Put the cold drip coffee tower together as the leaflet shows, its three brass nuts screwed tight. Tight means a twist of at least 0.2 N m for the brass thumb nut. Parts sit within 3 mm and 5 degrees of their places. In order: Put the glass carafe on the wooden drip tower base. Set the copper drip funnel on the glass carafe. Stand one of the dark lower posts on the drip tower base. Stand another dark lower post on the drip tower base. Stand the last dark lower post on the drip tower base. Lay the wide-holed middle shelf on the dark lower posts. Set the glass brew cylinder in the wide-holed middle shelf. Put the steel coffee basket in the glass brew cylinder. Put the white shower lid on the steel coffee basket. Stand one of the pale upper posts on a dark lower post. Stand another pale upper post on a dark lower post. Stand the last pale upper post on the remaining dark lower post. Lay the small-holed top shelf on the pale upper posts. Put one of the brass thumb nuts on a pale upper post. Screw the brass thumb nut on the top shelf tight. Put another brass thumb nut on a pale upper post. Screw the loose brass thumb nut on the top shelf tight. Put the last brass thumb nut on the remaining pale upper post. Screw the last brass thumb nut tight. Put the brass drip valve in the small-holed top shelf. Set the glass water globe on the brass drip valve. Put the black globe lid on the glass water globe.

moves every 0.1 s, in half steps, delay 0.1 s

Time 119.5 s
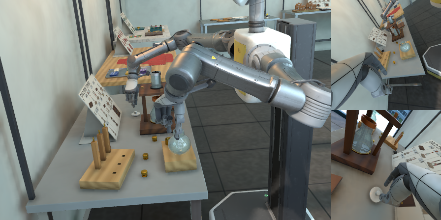C520 R444661719500600500477500403015t515528634i516573635m506547580r489543571e525575744 L500601478500600500547500412020t514475634i516423635m507453580r489456571e591577453

hold
hold
hold
R501516499
R500534497499502499500
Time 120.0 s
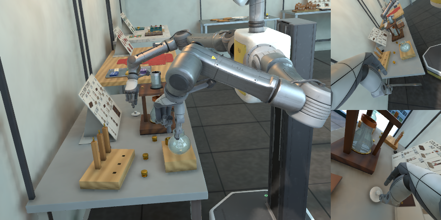C520 R444661719500600500477500403017t515528634i516574636m506547580r489544571e525575744 L500601478500600500547500412020t514475634i516423635m507453580r489456571e591577453

R501540499
R501534501
R503526500
R503518500
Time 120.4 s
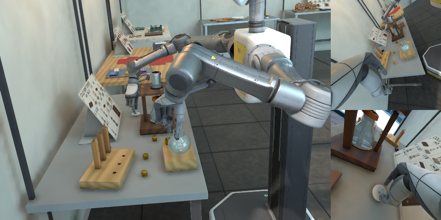C520 R444669719501600500476500403017t515528634i516574636m506547580r489544571e523581742 L500601478500600500547500412020t514475634i516423635m507453580r489456571e591577453

hold
hold
hold
R501502499t501503501i500495500
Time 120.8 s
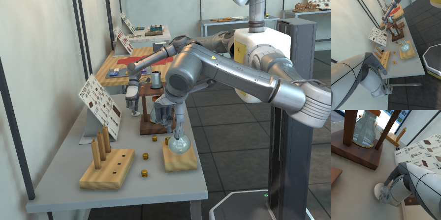C520 R444672719501600500476500403017t515528634i516574636m506547580r489544571e523582741 L500601478500600500547500412020t514475634i516423635m507453580r489456571e591577453

R501506499t501505501i500494500
Rt501505500i500494500
Rt501506500i500493500
Rt501506500i501493500
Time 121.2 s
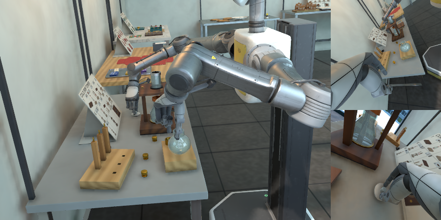C520 R443672718501600500476500403009t515532635i517569636m506547580r489544571e523583741 L500601477500600500547500412020t514475634i516423635m507453580r489456571e591577453

Ri501493500
Rt500500499i501492499
Rt500502499i500495499
Rt501508498i501493498m500500499
